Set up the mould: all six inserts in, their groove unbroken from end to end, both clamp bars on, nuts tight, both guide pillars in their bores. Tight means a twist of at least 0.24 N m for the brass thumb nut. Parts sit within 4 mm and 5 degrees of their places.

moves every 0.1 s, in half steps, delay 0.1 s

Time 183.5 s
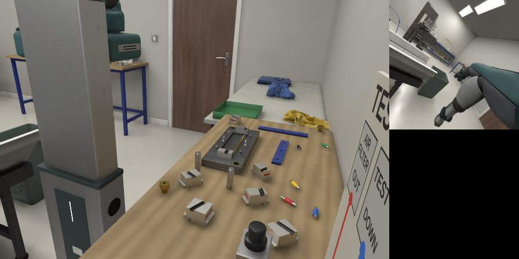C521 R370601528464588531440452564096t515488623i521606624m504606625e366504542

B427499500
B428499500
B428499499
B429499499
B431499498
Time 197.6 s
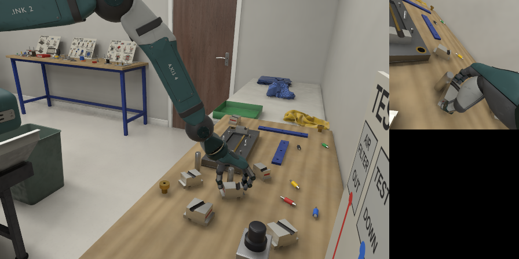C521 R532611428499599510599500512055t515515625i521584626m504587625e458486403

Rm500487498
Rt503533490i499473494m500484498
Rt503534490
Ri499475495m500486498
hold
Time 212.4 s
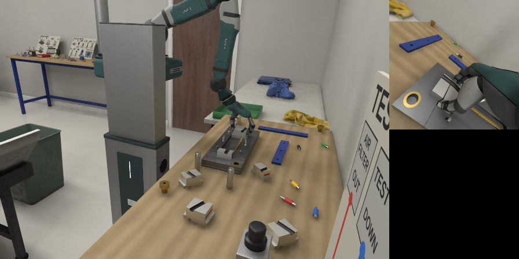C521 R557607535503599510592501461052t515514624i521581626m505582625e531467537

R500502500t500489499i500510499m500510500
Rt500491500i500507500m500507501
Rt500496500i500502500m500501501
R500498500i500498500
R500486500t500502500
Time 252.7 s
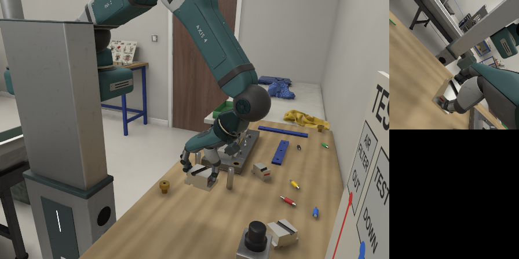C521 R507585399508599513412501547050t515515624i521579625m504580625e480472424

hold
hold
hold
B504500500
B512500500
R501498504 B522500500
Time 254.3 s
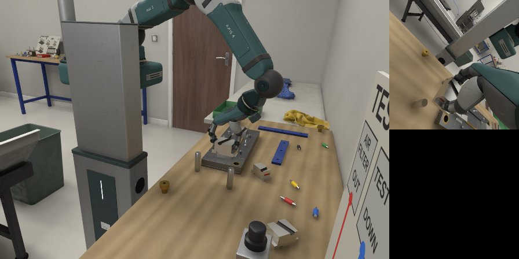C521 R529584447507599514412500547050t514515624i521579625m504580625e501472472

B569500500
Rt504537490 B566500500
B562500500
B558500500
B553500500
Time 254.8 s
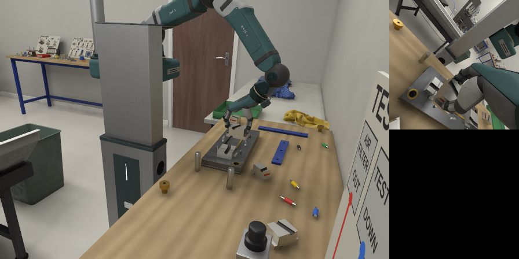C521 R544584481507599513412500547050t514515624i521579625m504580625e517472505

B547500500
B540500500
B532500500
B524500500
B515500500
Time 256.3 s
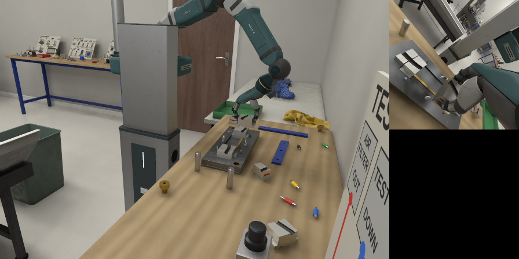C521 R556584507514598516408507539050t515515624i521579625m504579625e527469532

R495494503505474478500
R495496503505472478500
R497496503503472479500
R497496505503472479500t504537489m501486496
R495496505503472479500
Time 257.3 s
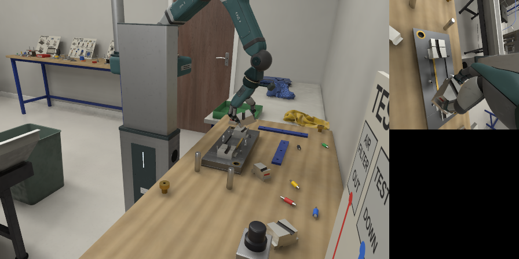C521 R555583510536586536410542489050t516515624i522579625m505579625e519456535

R497496503498470484500
R499496504498470484500
R497498505496468485500
R497498505496468485500
R499498502496468486500
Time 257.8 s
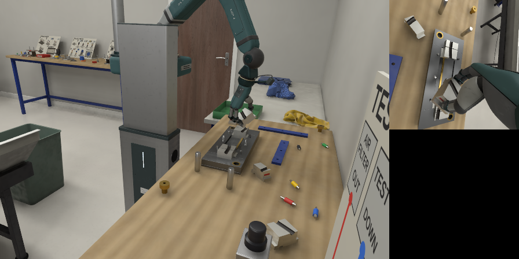C521 R554582512537581545425555463050t516515624i522579625m505579625e516452537

R499498502494468487500
R499498504493470487500
R497498505493470487500
R497498505493468487500
R499498504493468489500
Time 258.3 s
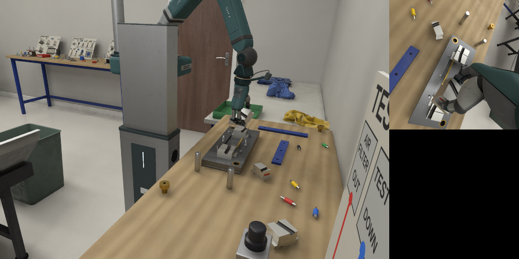C521 R554582513533579552447561441050t516515624i522579625m505579625e514449538

R499498504491468490500
R501498504491468490500
R500500506492468492500
R500502506490468492500
R500502506489470490500
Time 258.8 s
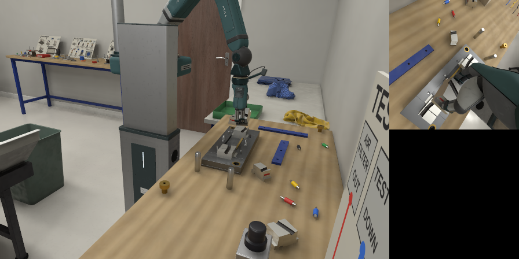C521 R553582514523581554474559423050t516515624i522579625m505579625e512447540

R500500506490470492500
R500500506490468492500
R499502504488468493500
R499502504488470493500
R502502506488470495500
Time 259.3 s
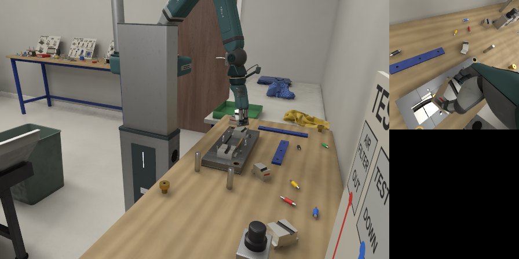C521 R553583516513585551503551414050t516515624i522579625m505579625e512446541

R500504508488470495500
R500504508486470495500
R500504508486470495500
R500504506486470495500
R500504508487470497500
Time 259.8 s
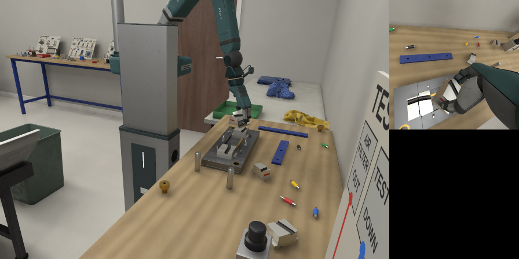C521 R553585517504591542531539413050t516515624i522579625m505579625e512445542

R500506508487472497500
R500506508485472498500
R500506508485472498500
R500506508485472498500
R500506508485472498500
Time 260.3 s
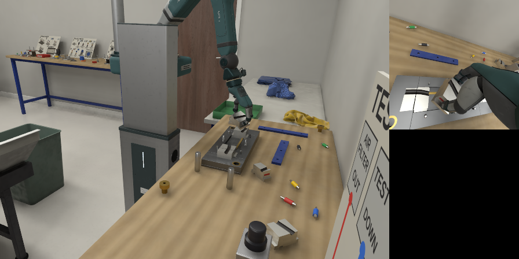C521 R552587519496596529555526421050t516515624i522579625m505579625e514446542

R500508508485474498500
R500508508485474498500t504537489i498475494
R501508510483474498500
R500508508483474498500
R500508508484476500500
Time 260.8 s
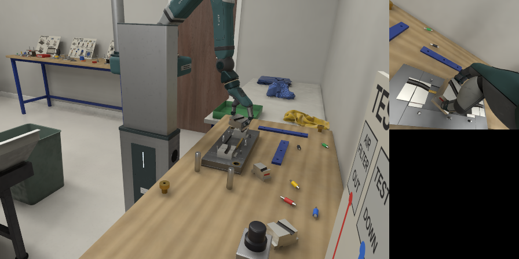C521 R552590520492599512574514434050t516515624i520579625m504579625e516448543

R498508509484476500500
R498510509484476500500
R498510509484476500500
R498508509484478500500
R500506506487484499500
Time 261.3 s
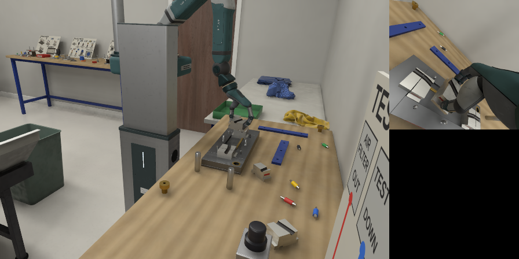C521 R551593521491599493588505452050t517515624i520579625m504579625e520451542

R501504502492488500500
R501502502494492502500t501537490
hold
hold
R498500501500500500500
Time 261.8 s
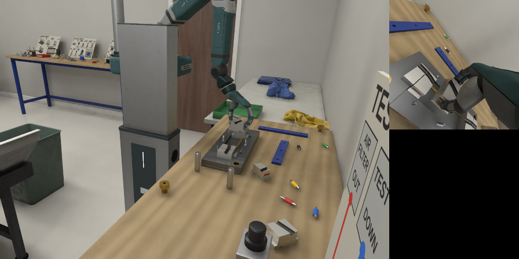C521 R552594522492599485592501461050t516514624i520579625m504579625e522453542

hold
hold
hold
R501500502
R502502506500498500500
R502506506498496501500
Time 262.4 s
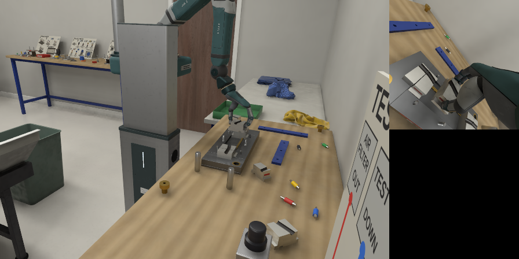C521 R551595522492599485592502461050t516514624i520579625m504579625e522454542

R503508505
R503508505500498500500
R502508508500498500500t501537490i500476495
R502508506500498500500
R501508504
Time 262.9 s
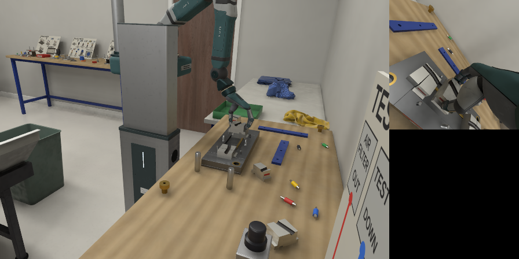C521 R552597524492598484593502464050t516514624i520579625m504579625e524456542

R501508502
R500508500
R498510501
R498510501
R500510500
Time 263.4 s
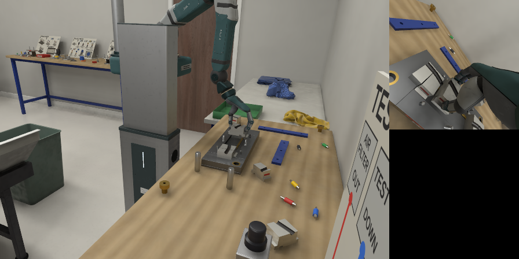C521 R552600524492598484593501464050t515514624i521579625m504579625e526459541

R500510500
R500508500
R500508500
R498510499
R498506501
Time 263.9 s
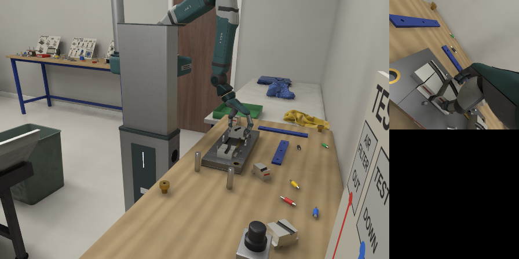C521 R552603524492598484593502464050t515514624i521579625m504579625e528462540

R500502500
hold
R500498500
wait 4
R501500502
R502502501502502499500
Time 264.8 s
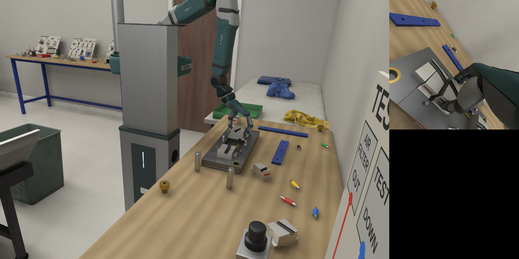C521 R552604524492598484593502464050t515514624i521579625m504579625e528463539

R502502499
R500502500502502499500
R500504500
R500504500
R500504500
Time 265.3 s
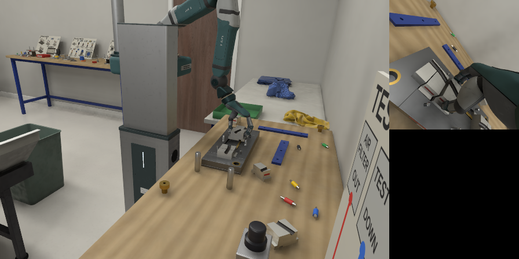C521 R553606524492599485593502462050t515514624i521579625m504579625e529464539

R500504500
R500504500
R501504502
hold
R501502502
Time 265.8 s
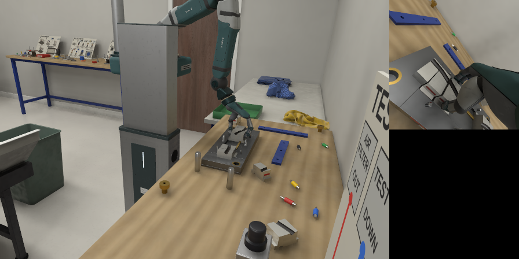C521 R553607524492599486593502462050t515514624i521579625m504579625e530466538

R501502504
hold
R499500504
R499500504
R501498504502500499500
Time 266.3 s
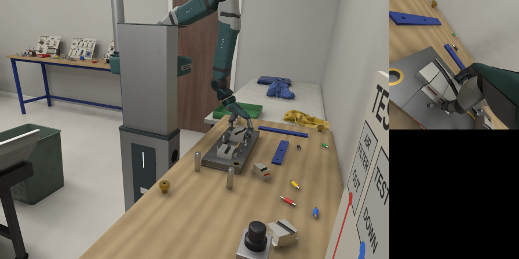C521 R553608525493599486593501463050t515514624i521579625m504579625e530467539

hold
R498498501500500500500
hold
hold
R501498502
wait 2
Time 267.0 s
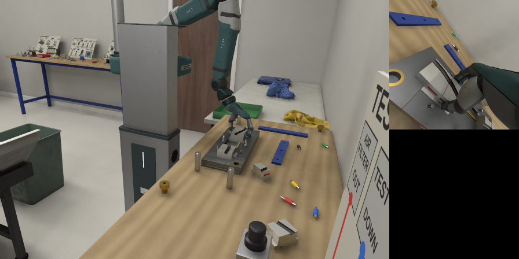C521 R553608525493599486593502462050t515514624i520579625m504579625e531467539

R501500502t501523496i500485498m500492499
Rt500504500i500497500m500499500
Rt500498500i500502500m500502500
Rt500497500i500504500m500504500
R498498501t500491500i500508500m500507500
Rt500490500i500510500m500509500
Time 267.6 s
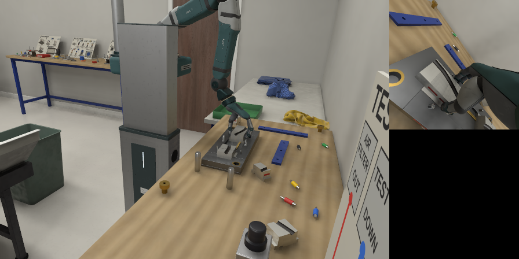C521 R553608525493599486593502462055t515511625i521581625m504582625e531467539

R500500500t500494500i500504500m500504500
Rt501500500
R500496500
R500484500t500502500
R498468501t500499500i500501500m500501500
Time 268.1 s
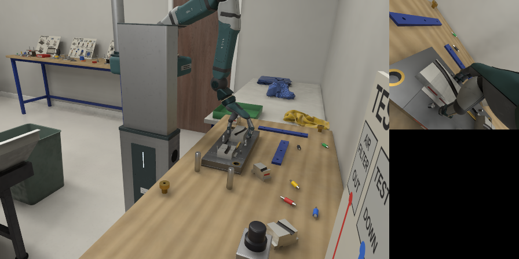C521 R553608525493599486593502462069t515504625i521588626m504588626e530466539

R500452500t500499500
R500440500t500495500i500505500m500505500
R500436500
R498442501t500495500i500506500m500506500
R498454501
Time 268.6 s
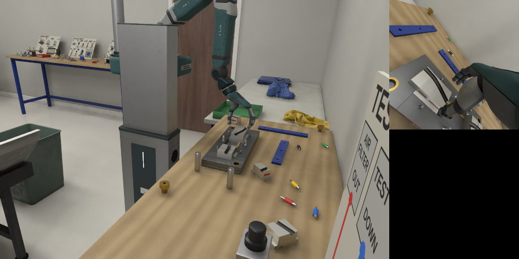C521 R553594525493599486593501462076t515501625i521592626m504592626e523453544

R500468500t500498500
R502484499
R502492499
hold
hold
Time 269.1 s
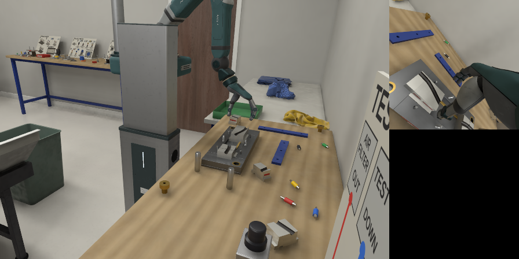C521 R553587525493599486593502462082t515498625i521596626m504595626e518446547

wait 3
R500498500
B497500500
R500500500 B491500500
B486500500
B482500500
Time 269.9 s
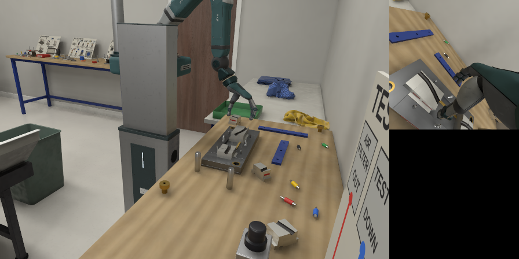C521 R552586524493599486593502462083t515498625i521596626m504595626e517446546

B477500500
B472500500
B467500500
B463500500
B458500500
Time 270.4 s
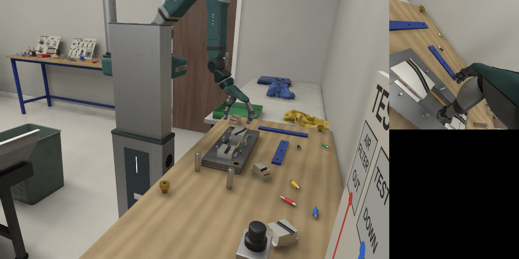C521 R547586512493599486593502462083t515498625i521596626m504595626e511446534

B454500500
B451500499
B447500499
B443500500
B440500500
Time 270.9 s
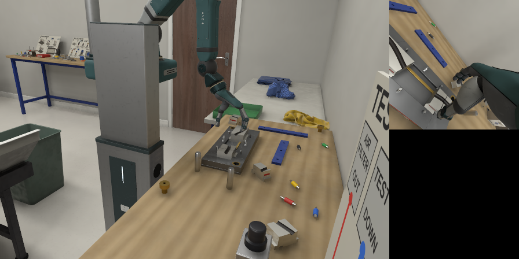C521 R536586488493599486593502462083t515498625i521596626m504595626e501446510

B438500500
B436500500
B433500500
B430500499
B429500499
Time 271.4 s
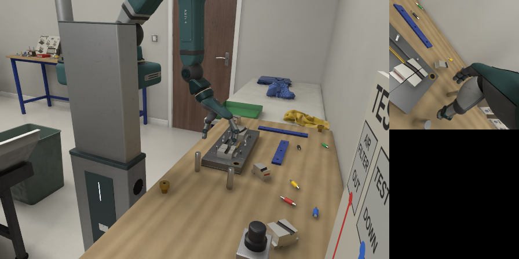C521 R522586457493599486593502462083t515498625i521596626m504595626e486446478

B428500500
B427500500
B426500500
B426500500
B426500500
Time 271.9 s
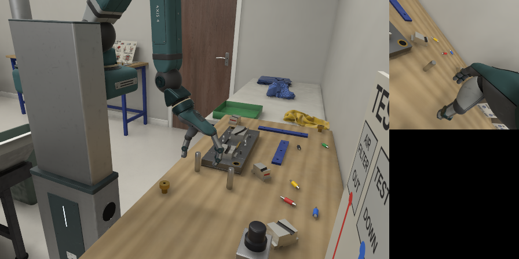C521 R505586420493599486593502462083t515498625i521596626m504595626e470446442

B426500499
B427500499
B428500500
B429500500
B431500500
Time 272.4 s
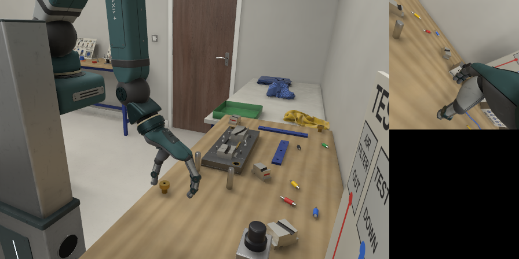C521 R488586383493599486593502462083t515498625i521596626m504595626e453446405

B433500500
B436500500
B438500499
B441500499
B444500500
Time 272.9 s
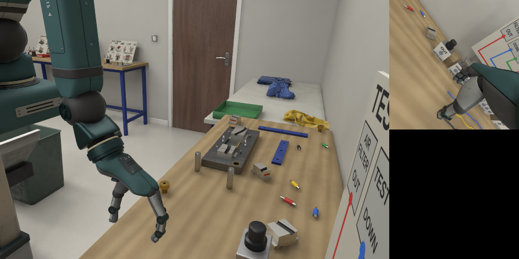C521 R473586350493599486592502462083t515498625i521596626m504595626e438446372

B448500500
B452500500
B456500500
B459500500
B464500500
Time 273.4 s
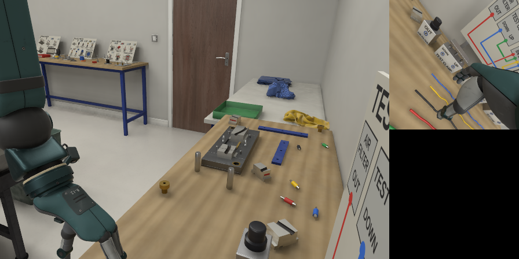C521 R461586325493599486592502462083t515498625i521596626m504595626e426446347

B468500500
B473500500
B478500500
B483500500
B487500500
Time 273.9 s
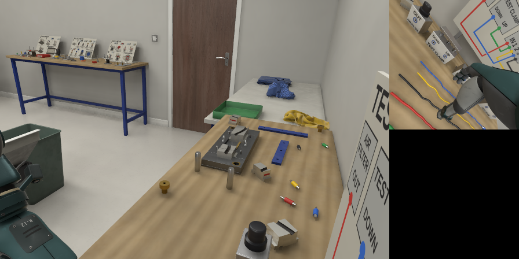C521 R454586309493599486592502462083t515498625i521596626m504595626e419446332

B492500500
hold
hold
R503500503
R510498514500494500500
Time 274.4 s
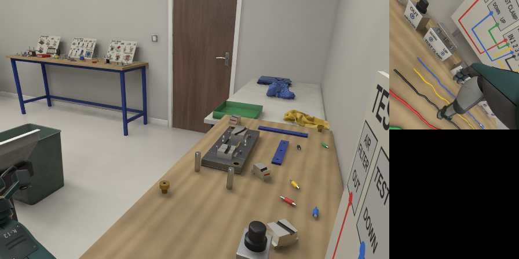C521 R453586306493599486592502462083t515498625i521596626m504595626e418446328

R520498530500488500500
R534496551498480501500
R545494569498476501500
R547494576500474500500
R548494578500474500500
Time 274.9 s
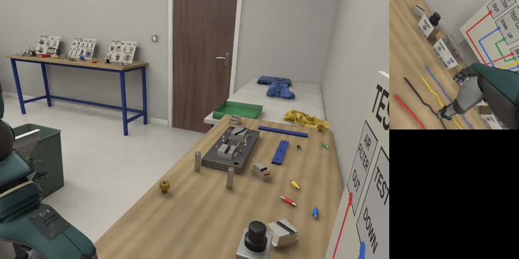C521 R460586316494599484597502475083t515498625i521596626m504595626e421446335

R546496581500474500500
R544498581498474501500
R544496581498474501500
R544494581500476500500
R542494582499476498500
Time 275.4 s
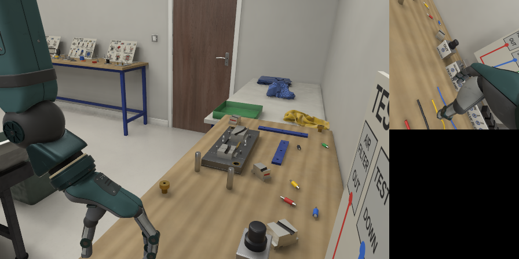C521 R472584337498598482600502500083t515498625i521596626m504595626e425445347

R541498582499476498500
R544498579499478498500
R545496577500480500500
R547496576500480500500
R553496575499480498500
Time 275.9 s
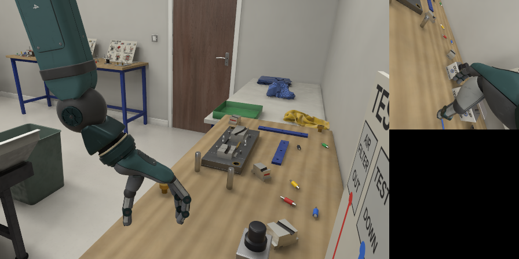C521 R484583357502598480598502521083t515498625i521596626m504595626e428447359

R559498567499482498500
R565498559499486498500
R572498545499490498500
R579500533499494498500
R583502524499496498500
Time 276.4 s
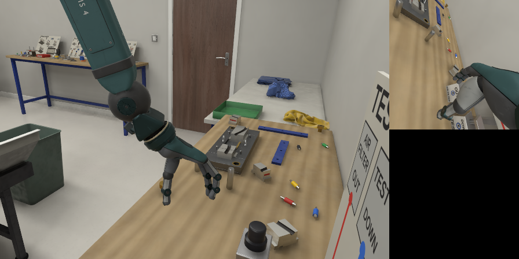C521 R501583373506598479594502535083t515498625i521596626m504595626e433451367

R584502519
R582500520499498498500
R582500522
R584502521499498498500
R586504519
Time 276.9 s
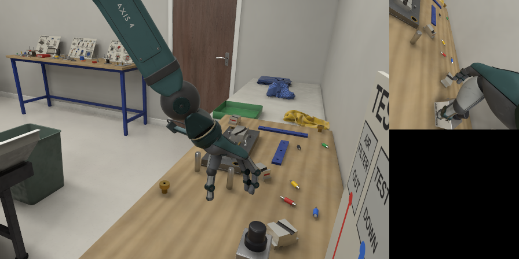C521 R524583378507598479593501538083t515498625i521596626m504595626e440462369

R587506516
R585510515
R579528508501500496500
R567546503
R549546499499500498500
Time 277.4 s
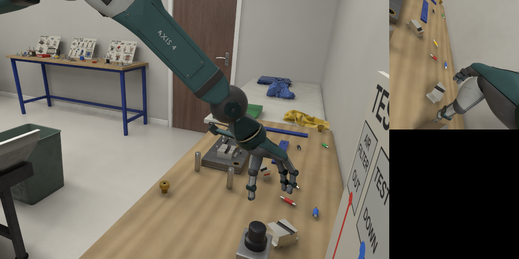C521 R548587382507598480592501538083t515498625i521596626m504595626e449481371

R531538498
R516524498
R508512498
hold
R501500498
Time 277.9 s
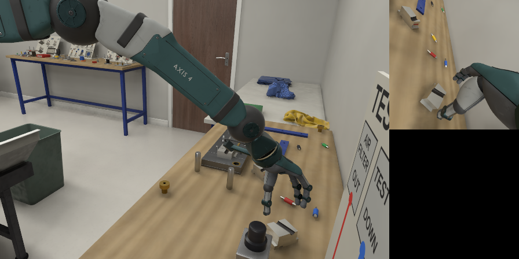C521 R556595382508598479592501538083t515498625i521596626m504595626e452496371

hold
hold
hold
R500508500
R500516500502502499500
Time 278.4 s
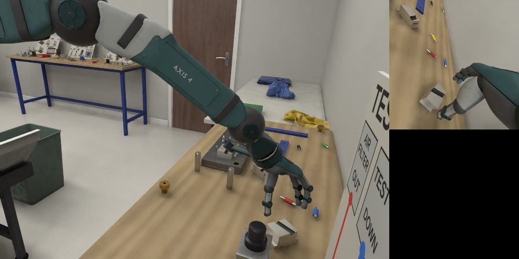C521 R556596382508597479592500538083t515498625i521596626m504595626e453496370

R501528498
R501536498
R501540498
R499540498
R498540501t500508501i500496501m500497500
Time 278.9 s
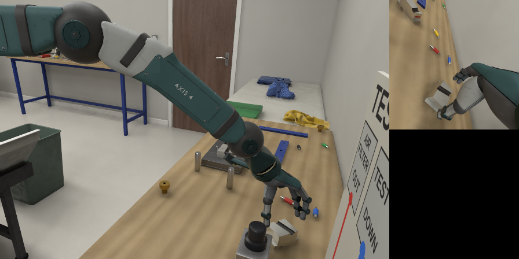C521 R556605381508598480593500537083t515498625i521596626m504595626e453503370

R498538501t500503500i500497500
R500530500t500509501i500495501m500497500
R502520499t500499499i500499499
R500510500t500508500i500496500m500496499
Rt500496499i501501499m500500499
